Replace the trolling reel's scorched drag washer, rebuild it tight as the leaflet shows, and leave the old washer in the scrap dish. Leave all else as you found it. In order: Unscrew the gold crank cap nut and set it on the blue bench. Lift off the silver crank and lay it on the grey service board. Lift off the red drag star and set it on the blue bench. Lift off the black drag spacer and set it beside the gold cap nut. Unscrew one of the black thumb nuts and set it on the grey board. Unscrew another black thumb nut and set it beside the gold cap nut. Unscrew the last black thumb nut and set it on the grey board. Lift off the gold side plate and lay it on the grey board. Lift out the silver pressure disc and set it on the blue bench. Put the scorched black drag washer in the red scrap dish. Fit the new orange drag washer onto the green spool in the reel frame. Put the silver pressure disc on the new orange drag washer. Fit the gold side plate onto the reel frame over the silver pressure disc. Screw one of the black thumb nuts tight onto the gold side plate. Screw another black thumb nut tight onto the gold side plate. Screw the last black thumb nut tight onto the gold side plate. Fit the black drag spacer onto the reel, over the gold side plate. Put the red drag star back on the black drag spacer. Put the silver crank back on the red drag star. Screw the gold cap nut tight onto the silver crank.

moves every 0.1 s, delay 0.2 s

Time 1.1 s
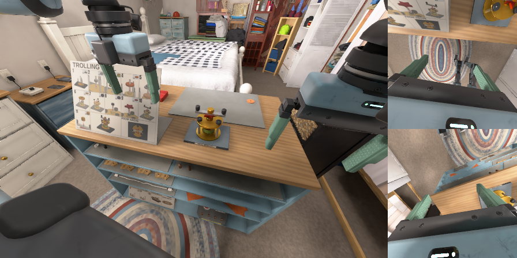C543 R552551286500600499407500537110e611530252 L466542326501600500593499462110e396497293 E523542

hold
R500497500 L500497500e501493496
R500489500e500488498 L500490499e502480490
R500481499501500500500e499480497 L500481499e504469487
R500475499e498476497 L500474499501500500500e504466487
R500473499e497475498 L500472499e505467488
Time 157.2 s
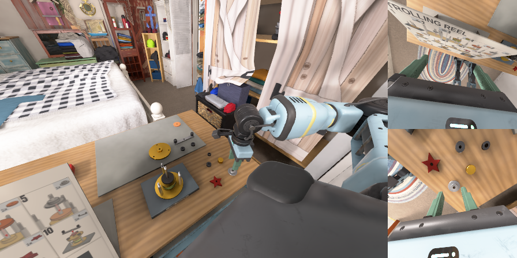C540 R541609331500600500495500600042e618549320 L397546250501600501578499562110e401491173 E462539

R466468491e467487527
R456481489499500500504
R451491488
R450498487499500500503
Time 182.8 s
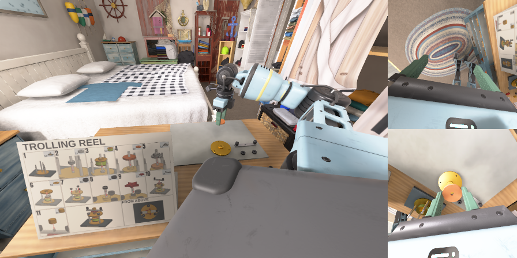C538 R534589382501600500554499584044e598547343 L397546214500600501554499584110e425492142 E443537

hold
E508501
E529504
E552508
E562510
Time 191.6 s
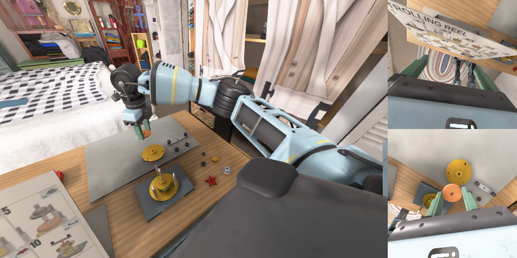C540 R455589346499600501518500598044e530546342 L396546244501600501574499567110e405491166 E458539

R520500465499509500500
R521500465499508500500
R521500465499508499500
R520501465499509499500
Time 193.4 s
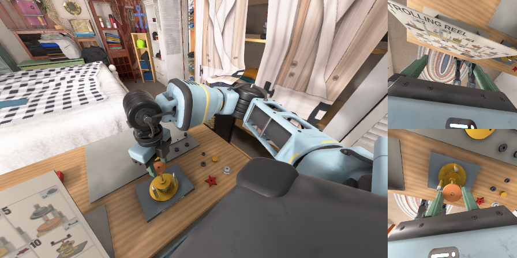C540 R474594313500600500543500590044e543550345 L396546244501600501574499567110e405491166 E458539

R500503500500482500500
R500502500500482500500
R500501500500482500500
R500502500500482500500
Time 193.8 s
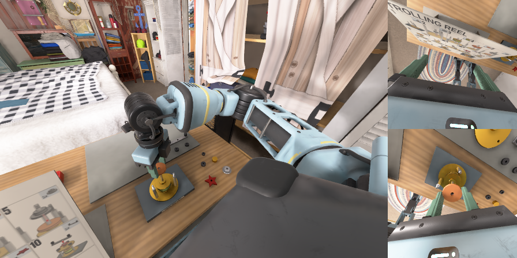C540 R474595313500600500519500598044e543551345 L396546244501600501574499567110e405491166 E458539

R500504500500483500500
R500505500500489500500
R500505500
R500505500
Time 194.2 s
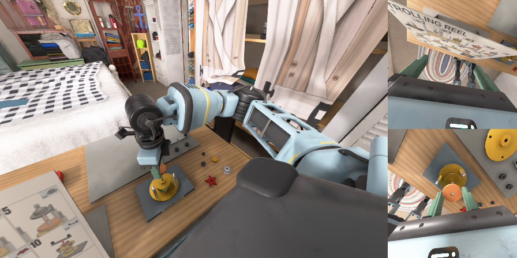C540 R474596313500600500492500600044e543552345 L396546244501600501574499567110e405491166 E458539

R500506500
R500506500
R500505500
R500505500
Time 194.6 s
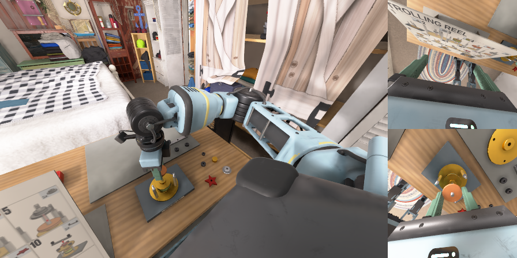C540 R474599313500600500489500599044e543553345 L396546244501600501574499567110e405491166 E458539

R500505500
R500505500
R500505500
R500506500
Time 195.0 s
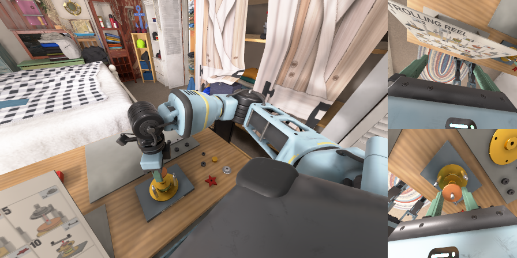C540 R474601313500600500489500599044e544555345 L396546244501600501574499567110e405491166 E458539

R500506500
R500505500
R500505500
R500505500
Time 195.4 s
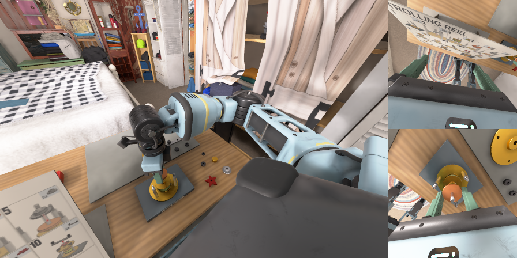C540 R474603313500600500489500599044e544556345 L396546244501600501574499567110e405491166 E458539

R500505500
R500506500
R500506500
R500505500
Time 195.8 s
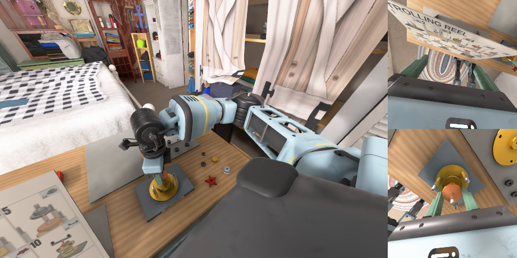C540 R474606313500600500489500599044e544557345 L396546244501600501574499567110e405491166 E458539

R500505500
R500505500
R500505500
R500505500
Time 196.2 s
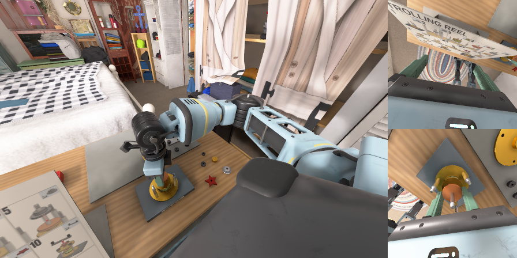C540 R474608313500600500489500599044e544558345 L396546244501600501574499567110e405491166 E458539

R500506501
R500506500
R500505500
R500505500
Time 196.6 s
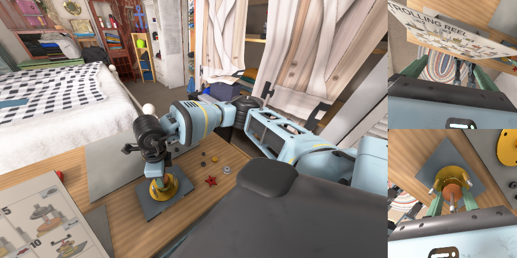C540 R474610313500600500489500599044e544560345 L396546244501600501574499567110e405491166 E458539

R500505500
R500503500
hold
hold
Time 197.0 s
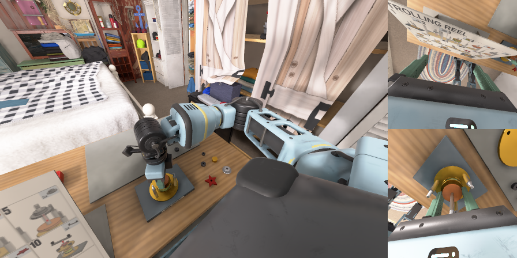C540 R474612313500600500489500599044e544561345 L396546244501600501574499567110e405491166 E458539

R500500500
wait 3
R500501500500500500514
R500501500501500500513
R500495500
R499485500
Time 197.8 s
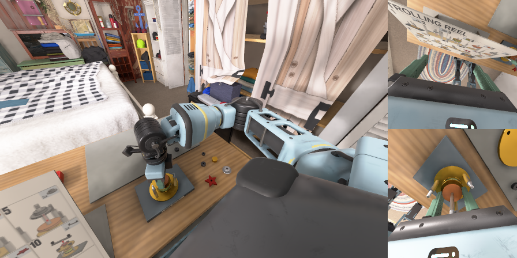C540 R474612313500600500489500599044e544561345 L396546244501600501574499567110e405491166 E458539

R499476500
R500471499
R500468500
R502469500500500500503
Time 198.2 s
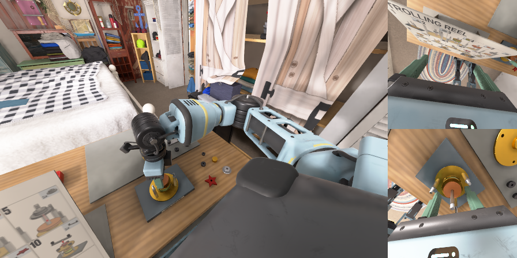C540 R474607313500600501489499599057e544558345 L396546244501600501574499567110e405491166 E458539

R512473503
R523480508500500499493
R536489512
R545497514499500500496
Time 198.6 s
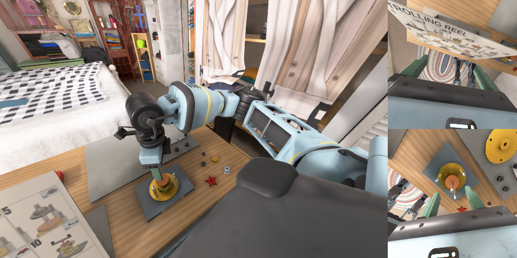C540 R476594313499600501489499599060e545552346 L396546244501600501574499567110e405491166 E458539

R549500516e556497498
R550500516500500500497
R549500516
R549501515
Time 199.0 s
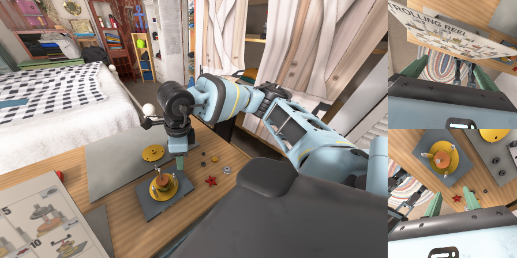C540 R491591318500600500489500599051e565550346 L396546244501600501574499567110e405491166 E458539

R549503515
R548506516500500499496
R546514515
R542523513
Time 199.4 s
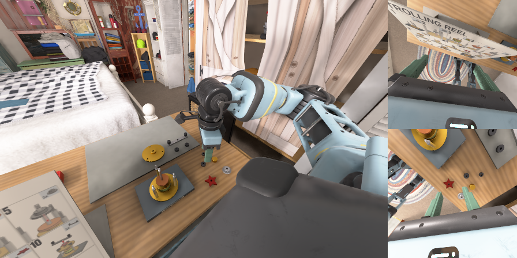C540 R513591325499600500489500599048e591550340 L396546244501600501574499567110e404491166 E458539

R531535510
R521543508
R514542506
R511537504
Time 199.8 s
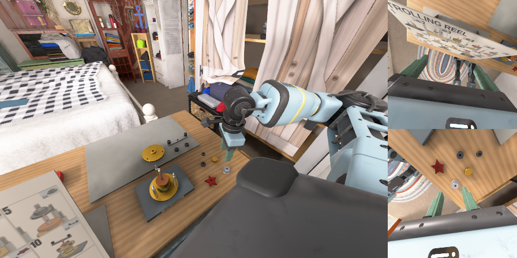C540 R533602332500600500489500599044e610549328 L396546244501600501574499567110e404491166 E458539

R507527502
R505517502
R502508501
hold
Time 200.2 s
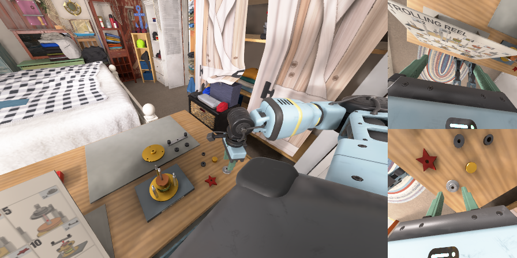C540 R538618334500600500489500599044e614550325 L396546244501600501574499567110e404491166 E458539

hold
hold
R500505500
R500510499
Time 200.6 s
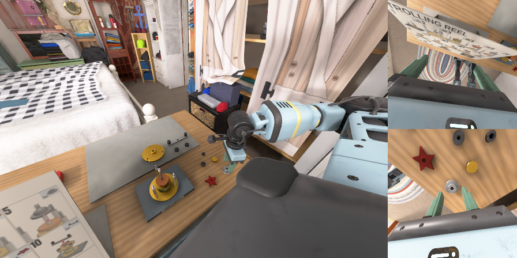C540 R539620334500600500489500599044e614551325 L396546244501600501574499567110e404491166 E458539

R499511499500501500500
R500511500
R500511500
R500509500
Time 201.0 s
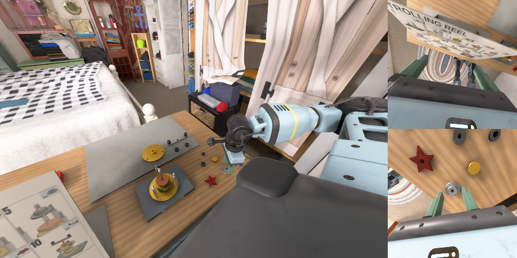C540 R538623334500600500490500599044e613551325 L396546244501600501574499567110e404491166 E458539

R500505500
hold
hold
R500500500500500500470
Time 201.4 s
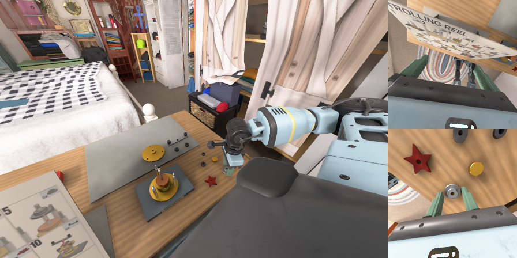C540 R539627334500600500490500599044e613552326 L396546244501600501574499567110e404491166 E458539

hold
hold
hold
hold
hold
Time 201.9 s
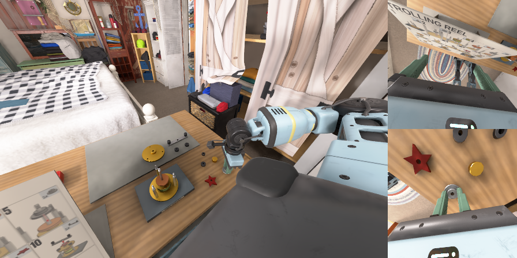C540 R539627334500600500490500599023e613552326 L396546244501600501574499567110e404491166 E458539

R499492500
R498482499
R495470498
R492461497
R490453497
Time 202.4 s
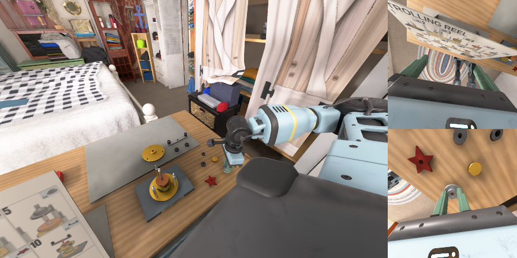C540 R538623333500600500490500599023e613551325 L396546244501600501574499567110e404491166 E458539

R488449496
R484451494
R477455492e474494521
R465467489e461495527
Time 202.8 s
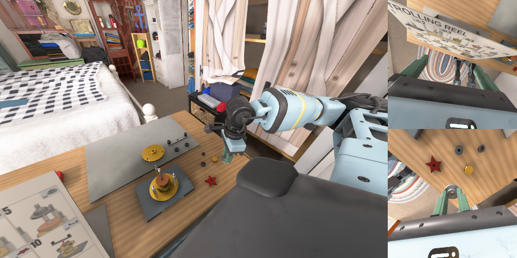C540 R534603332500600501490499599023e611550327 L396546244501600501574499567110e404491166 E458539

R454478486
R449491484
R448498484
R448499484e441501518
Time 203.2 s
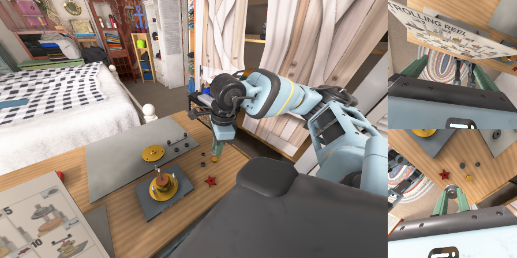C540 R520589328500600501490499599023e594549338 L396546244501600501574499567110e404491167 E458539

R449499483e440498512
R449500483e442498507
R449500484e443499502
R454501486e451500499
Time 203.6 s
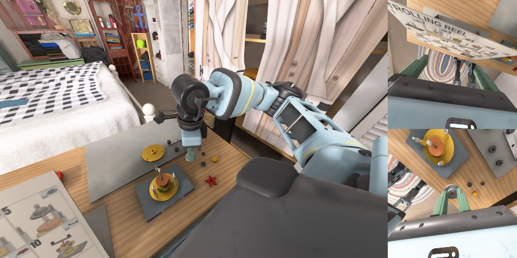C540 R497588320501600500490500599023e567549346 L396546244501600501574499567110e404491166 E458539

R461503488e461500497
R475508492
R488511496
R497508499
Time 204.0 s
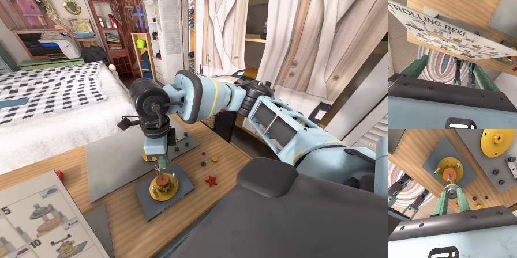C540 R477588314501600500490500599023e545548346 L396546244501600501574499567110e405491166 E458539

hold
hold
R500500500
R500501500
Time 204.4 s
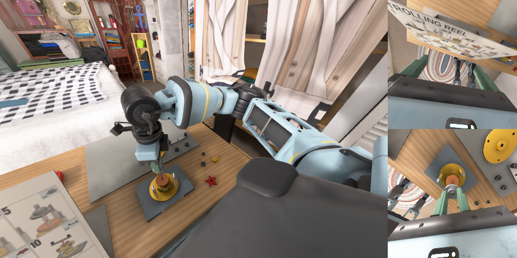C540 R474591313500600501490499599023e542550345 L396546244501600501574499567110e405491166 E458539

R500503500
R501504500499498500500
R501504500499492500500
R500504500500485500500
R500503500501482500500
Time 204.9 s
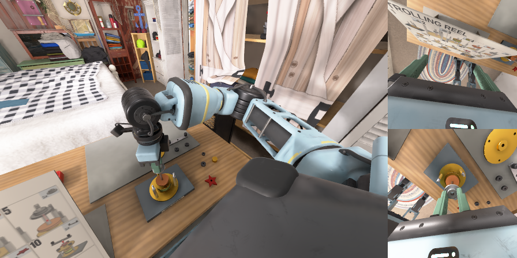C540 R474593313500600500489500599023e543551345 L396546244501600501574499567110e405491166 E458539

R500502500500482500500
R500501500500482500500
R500502500500482500500
R500503500500482500500
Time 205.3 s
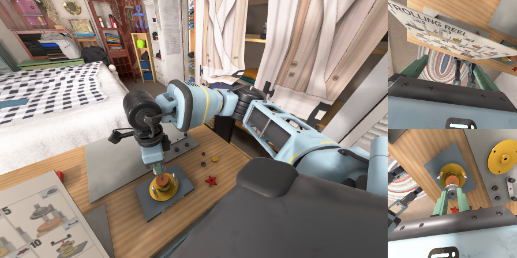C540 R474594313500600500465500594023e543552345 L396546244501600501574499567110e405491166 E458539

R500503500500483500500
R500504500500489500500
R500505500
R501505500
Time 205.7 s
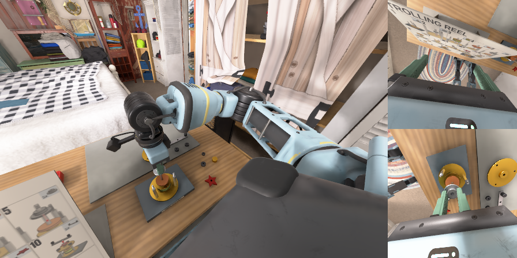C540 R474595313500600500443500582023e543553345 L396546244501600501574499567110e405491166 E458539

R501505500
R501505500
R500506500
R500506500
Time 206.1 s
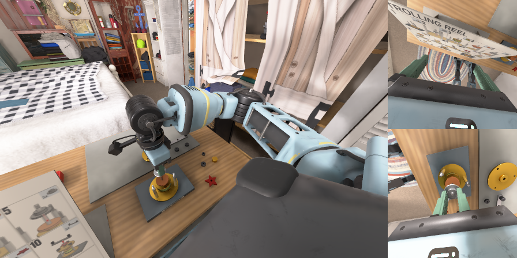C540 R474597313499600500438500578023e543554345 L396546244501600501574499567110e405491166 E458539

R500505500
R501505500
R501505500
R500505500
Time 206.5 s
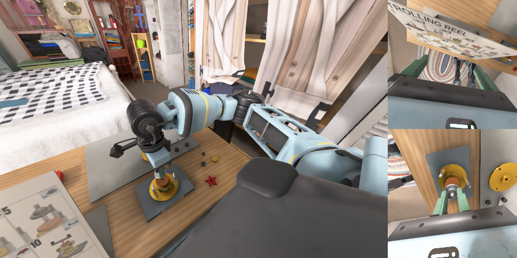C540 R474600313500600500438500579023e543555345 L396546244501600501574499567110e405491166 E458539

R500506500
R500506500
R500505500
R501504500
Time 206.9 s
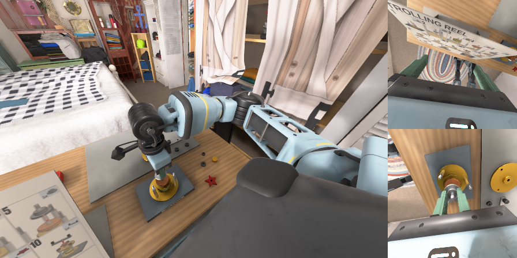C540 R474602313500600500438500579023e543556345 L396546244501600501574499567110e405491166 E458539

R501505500
R500505500
R500506500
R500505500
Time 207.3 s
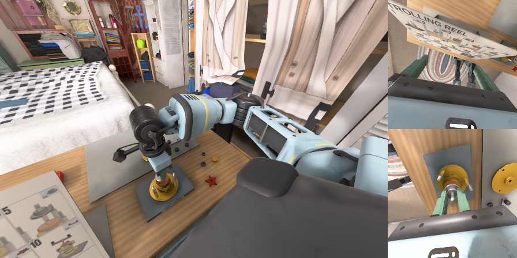C540 R474604313500600500438500579023e544557345 L396546244501600501574499567110e405491166 E458539

R500505500
R500505500
R500505500
R500505500
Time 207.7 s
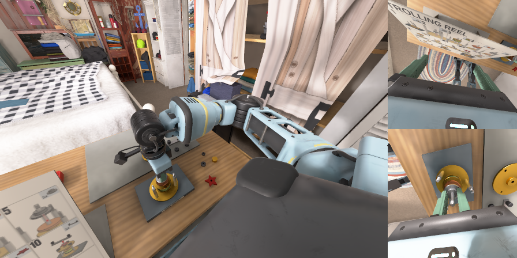C540 R474607313500600500438500579023e544559345 L396546244501600501574499567110e405491166 E458539

R500505501
R501505501
R501505500
hold
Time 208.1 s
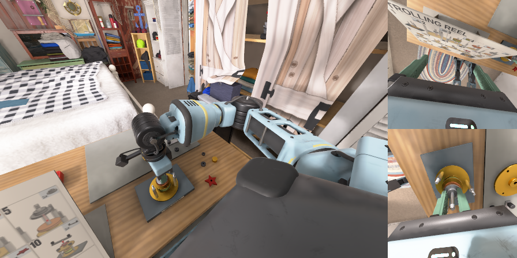C540 R474609313500600500438500579023e544560345 L396546244501600501574499567110e405491166 E458539

hold
hold
R500500501500500500500
hold
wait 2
